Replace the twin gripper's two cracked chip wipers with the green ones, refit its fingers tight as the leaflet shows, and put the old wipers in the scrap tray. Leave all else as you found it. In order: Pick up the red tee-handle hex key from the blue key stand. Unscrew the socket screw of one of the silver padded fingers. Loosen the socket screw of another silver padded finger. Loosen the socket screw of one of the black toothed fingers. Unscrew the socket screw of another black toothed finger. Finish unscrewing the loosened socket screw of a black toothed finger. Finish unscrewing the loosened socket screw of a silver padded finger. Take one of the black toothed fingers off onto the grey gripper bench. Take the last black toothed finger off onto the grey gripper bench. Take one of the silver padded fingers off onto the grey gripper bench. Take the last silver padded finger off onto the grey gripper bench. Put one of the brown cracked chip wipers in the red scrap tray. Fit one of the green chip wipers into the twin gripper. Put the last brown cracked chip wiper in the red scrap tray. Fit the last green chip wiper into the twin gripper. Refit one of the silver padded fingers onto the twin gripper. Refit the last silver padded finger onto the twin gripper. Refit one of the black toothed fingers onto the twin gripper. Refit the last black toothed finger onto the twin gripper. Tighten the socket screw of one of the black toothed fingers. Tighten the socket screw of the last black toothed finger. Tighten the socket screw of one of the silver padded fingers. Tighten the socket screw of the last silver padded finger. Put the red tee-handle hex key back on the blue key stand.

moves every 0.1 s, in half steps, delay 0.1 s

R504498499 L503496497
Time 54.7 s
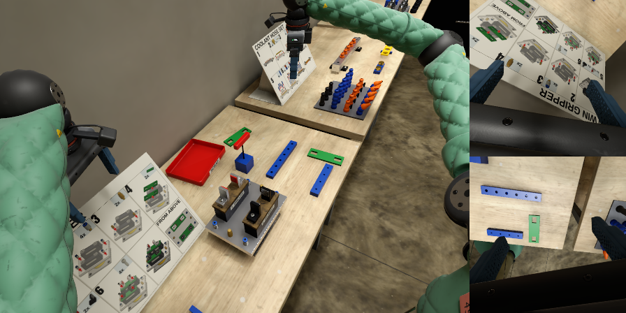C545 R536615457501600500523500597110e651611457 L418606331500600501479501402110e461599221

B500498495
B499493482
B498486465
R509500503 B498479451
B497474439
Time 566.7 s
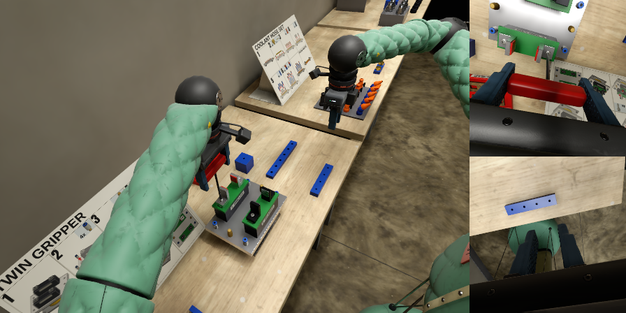C545 R559640411501600498556501583028e664609475 L473628359499600501441501419083e456590234

L503494499500556500500e494516513
L503488499500508500500
L503472499500476500500
L503462499501460498500
L501472498503432499500e508476506
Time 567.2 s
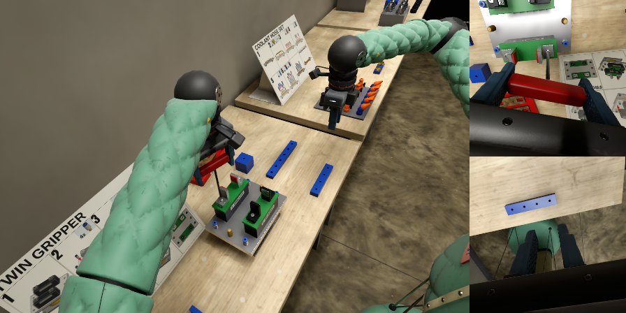C545 R559640411501600498556501583028e664609475 L473625359500600500424500435083e455591235

L499488497502404501500e510472502
L500496496500390500500e510472502
L502496496500386500500
L501494498502386501500e512472503
L499494497502386501500
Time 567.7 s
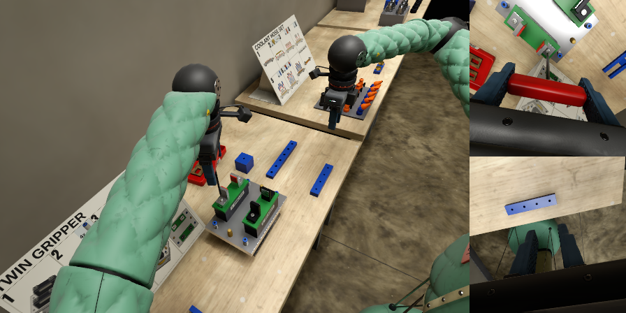C545 R559640411501600498556501583028e664608475 L473623359499600500504501400083e458583234

L500496496503384499500e514468502
L500498496501386498500
L500496496500386500500e515466505
L499496497500386500500
L501496498502386501500e519464507
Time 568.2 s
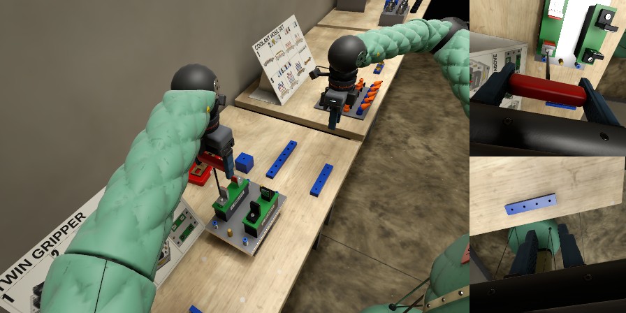C545 R559640411501600498556501583028e664609475 L472623359499600500588501453083e462574233

L502498496502388501500
L502498496500388500500e520464509
L500498496500384500500
L500496496500386500500e524460511
L502496496502386501500
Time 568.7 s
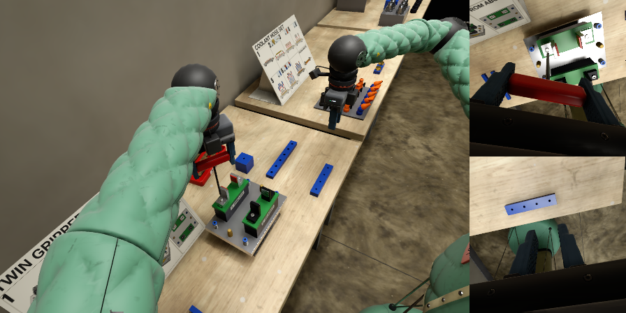C545 R559640411501600498556501583028e664609475 L472623359499600499585501552083e468563232

L502496496502386501500
L502496496500388500500e527458517
L500496496500388500500
L502496496500388500500e535454521
L504498497500386500500
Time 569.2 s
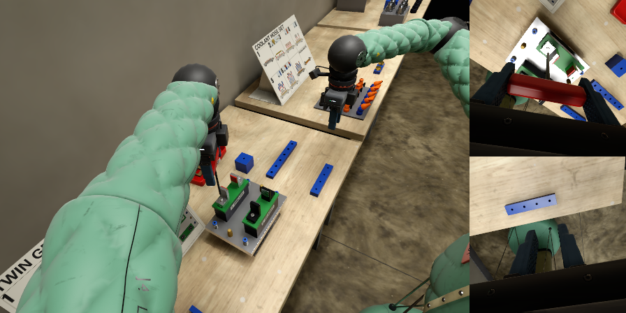C545 R559640411501600498556501583028e664608475 L472623358500600499499501600083e477551233

L501496498500386500500e541450526
L502496496502386501500
L500496496502396501500
L500496496500430500500
hold
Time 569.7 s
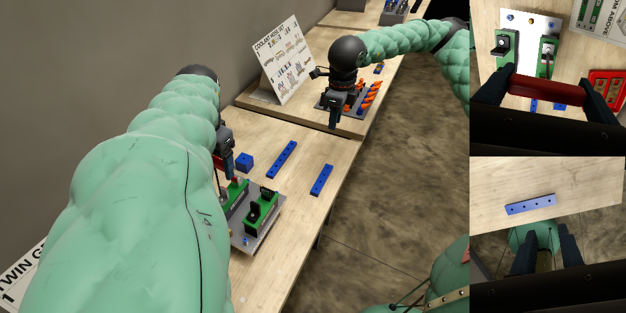C545 R559640411501600498556501583028e664609475 L473623358500600500416500554083e489537236

hold
hold
L501508498500490500500e483516512
L503518499500480500500e474526512
L502522496500476500500e478522514
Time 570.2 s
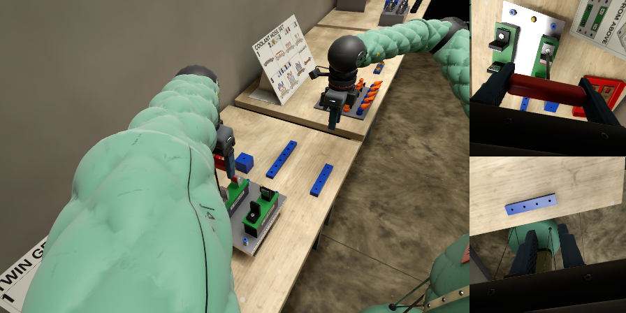C545 R559640411501600498556501583028e664608475 L473624358500600500411500546083e489536237

L500516496502476501500
L502508496
L502504496500494500500
L502504496
L502504496
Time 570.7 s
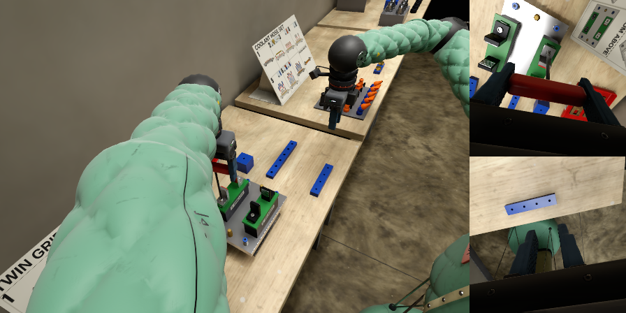C545 R559640411501600498556501583028e664609475 L473628358500600500406500534083e488538237

L502502496
hold
hold
L502498496500544500500
L502498496500586500500
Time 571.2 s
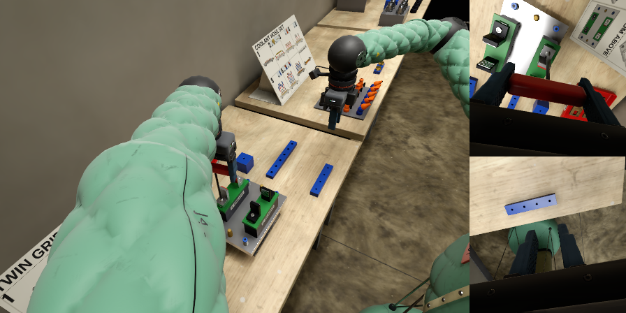C545 R559640411501600498556501583028e664609475 L473628358500600500407500537083e488538237

L501498498499604497500
L501500498500606496500e450560499
L501500498499608497500
L502500496501606498500
L501500498501608498500e457556502
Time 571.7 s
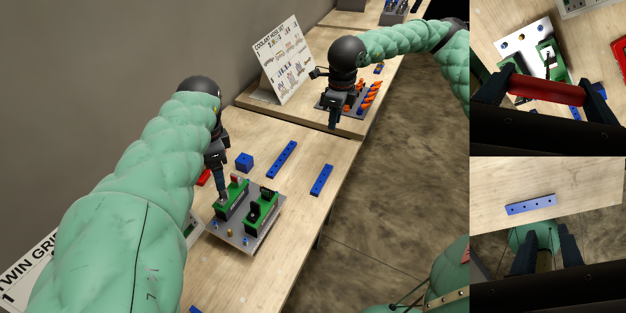C545 R559640411501600498556501583028e664609475 L472628358499600499476501597083e478550234

L501500498501606498500
L503500499501608498500
L502500496501604498500e467552504
L502500496501606498500
L501500498501606498500e472546509
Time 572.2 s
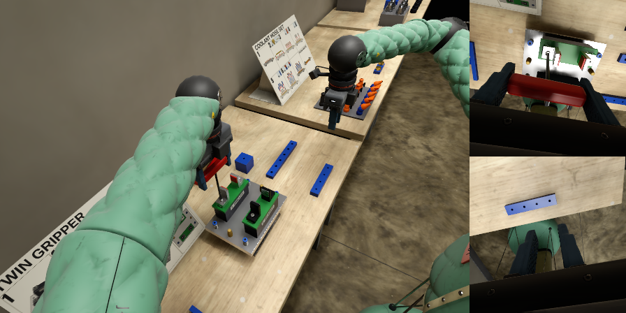C545 R559640411501600498556501583028e664609475 L472628359498600499566502575083e469562233

L501500498499606497500
L503500499501606498500
L503500499501604498500e478544509
L503500499501606498500
L504500497501604498500
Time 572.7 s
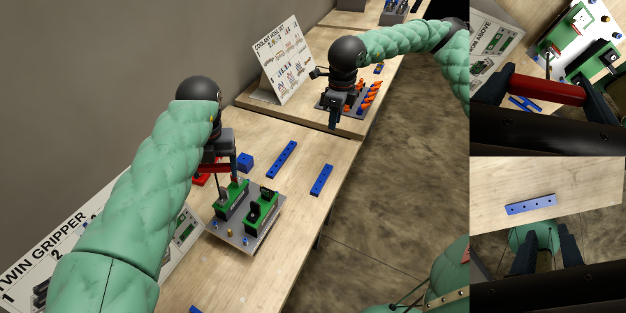C545 R559640411501600498556501583028e664609475 L472629359498600499599502489083e463572233

L502500496501608498500e479542508
L502500496501606498500
L501500498499604497500
L502500496499606497500e482540514
L502500496501604498500
